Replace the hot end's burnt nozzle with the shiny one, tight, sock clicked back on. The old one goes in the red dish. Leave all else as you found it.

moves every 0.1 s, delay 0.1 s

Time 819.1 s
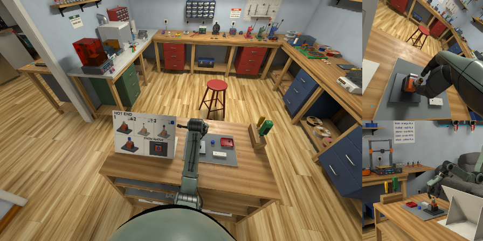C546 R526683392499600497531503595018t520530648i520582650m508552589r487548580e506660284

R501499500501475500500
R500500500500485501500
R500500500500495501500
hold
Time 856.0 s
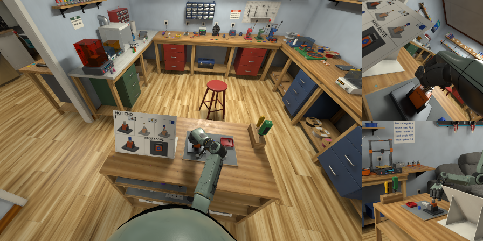C545 R519692395486590540466457584000t545577623i527550577m507547574r487545571e509667269

R497537502497511507500
hold
Rm500499509
Rm500500509r500498499
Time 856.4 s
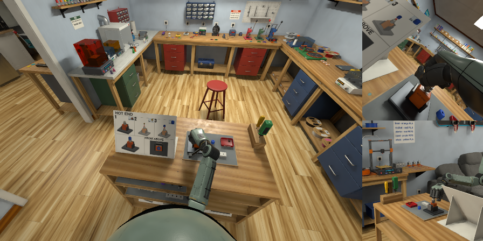C545 R519692396491590542478457588000t545577623i527550577m506546575r487544573e507668267

R497538500497500506500
R497539502497507506500r500498498
R497539504496514506500m500501509
R498540504496516506500m500501510r501499497
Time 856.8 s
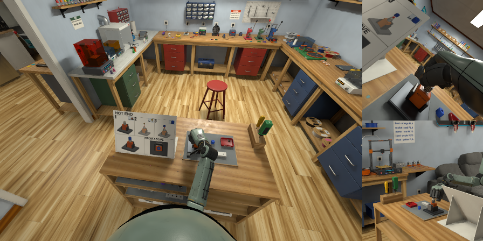C545 R520692396495590543489457589000t545577623i527550577m507546575r487544573e505668265

R498540505497516506500
R498539504498511506500m500501511r500499497
Rr500498497
Rm500501512r500498496
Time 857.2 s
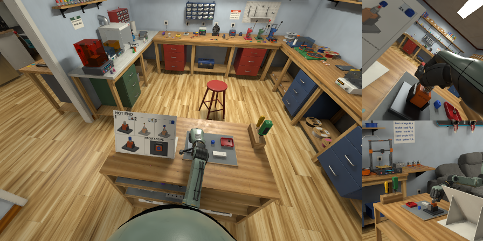C545 R520692397502590544505456589000t545577623i527550577m507547574r487545572e502669263

hold
Rm499501513
R498531502m499501513
R498521502m499501513r499499498
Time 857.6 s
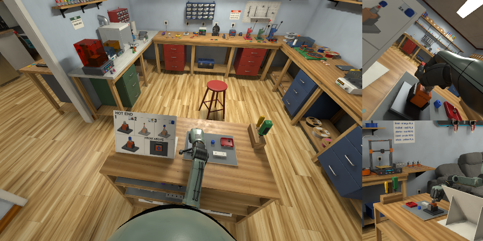C545 R520692397502590544505456590000t545577623i527550577m507548576r487544569e502669262

R499512504m499501512r499500499
R499503505
R500496505499499503500
R500491505m500503506
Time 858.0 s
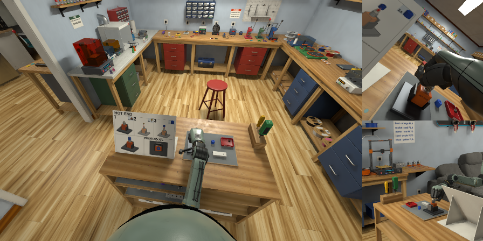C546 R519691395499591542506458591000t545577623i527550577m506548586r486544568e502669260

R500491501500493502500m500501499r500501502
R500494496500486501500m500499494
R500498494500482501500m500499491
R500500495500481501500
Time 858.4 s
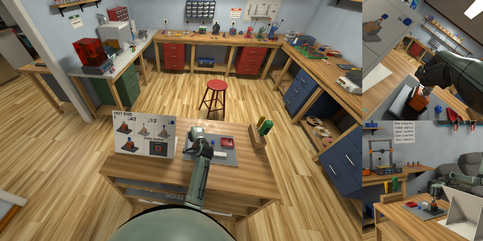C546 R518688394491591541490458590000t545577623i527550577m506549582r486545570e505668263

R500500496500481500500m500500495
R500501496499481500500
R501503496500481501500
R501505495500482501500
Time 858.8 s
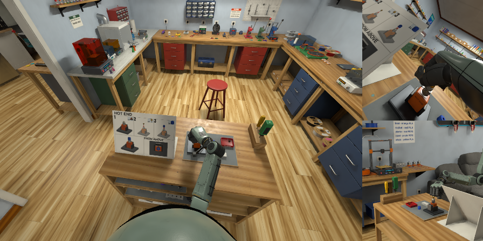C546 R518688392480591537465458584000t545577623i527550577m507549577r486545570e510666269

R501508497499488500500
R500510499499495500500
R499514500
R499516500
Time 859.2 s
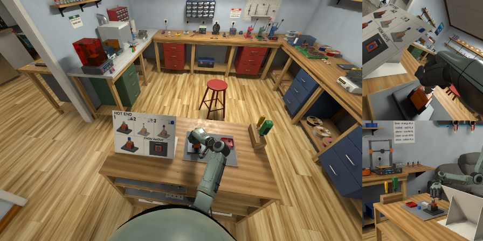C546 R518691391476591535456458579000t545577623i527550577m507549576r486545570e513664272

R499523500
R498530500m501499501r501500502
R498536499
R498542499
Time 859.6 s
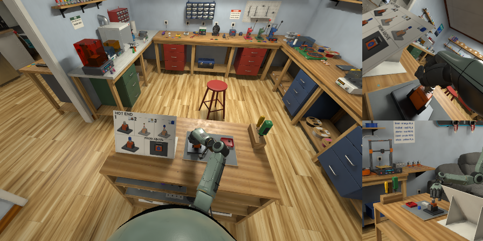C545 R519693394479590537455457578000t545577623i527550577m508550574r487547568e513664275

R497543499m500497504
Rm499496505r500497505
hold
R502505506499500500500m499495505r501497506
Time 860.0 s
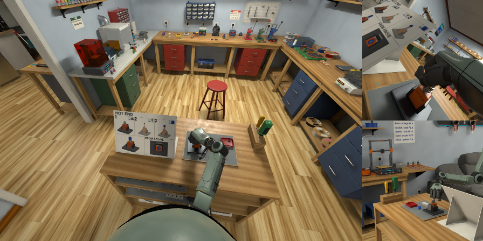C545 R519693395481591538454458578000t545577623i527550577m508551574r486547568e513664275

Rm499495506r501498505
Rm499497503r501499502
Rm499499505r500500499
R502508502
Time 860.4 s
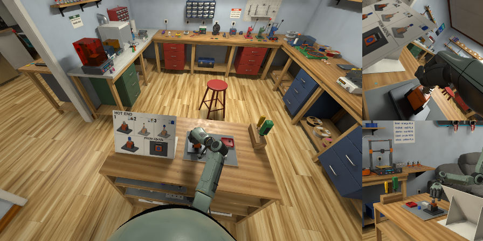C546 R519691394483591538453459578000t545577623i527550577m507546576r487544573e512665273

R502508502498499505500m499500504r499501498
R500504499496498509500m499501505
R500504497496498510500
R500510498497499507500m500501504
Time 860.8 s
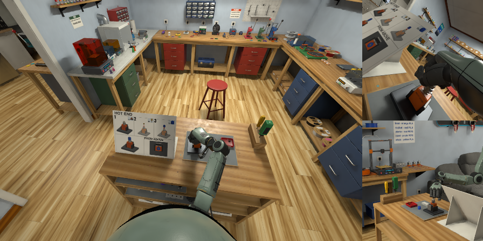C546 R518691392475590535455457579000t545577623i527550577m506547577r486545571e513664273

R500516500m500501503
R500522501
R499528501
R499533500m500498505
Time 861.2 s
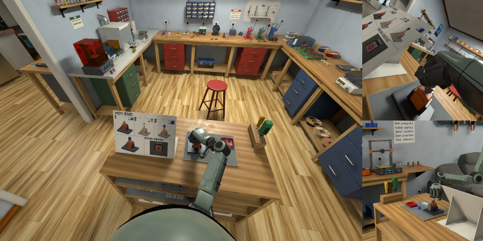C546 R519692394474590535456457578000t545577623i527550577m506550574r486545570e514664275

R499537500m500498505
R499541500
R498543501496502504500m500497506r501499502
R498543502496509505500
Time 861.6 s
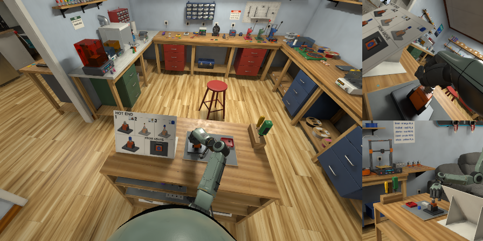C545 R519693395478590537456457579000t545577623i527550577m507552572r486546568e514664276

R497544503496515507500
R502505506499497500500m500495508
Rm500495509r501498503
Rm500495507r500499501
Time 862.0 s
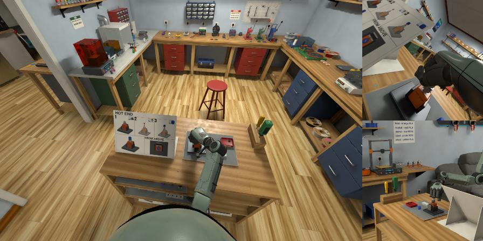C546 R519691394483591537456459580000t545577623i527550577m508548574r487545571e512664272

Rr499500500
Rm499497509
R501510502m499499508r500501499
R501508503m499500506
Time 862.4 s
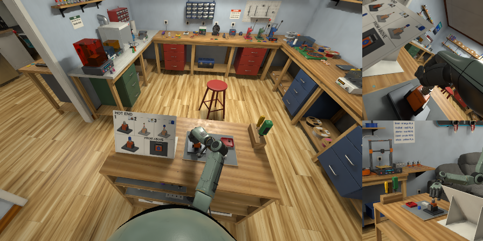C546 R519691395482591538457458580000t545577623i527550577m507545578r486545571e512665273

R501505503m499501506
R501500503
R501494503499499502500m500502505
R501490503m500502503
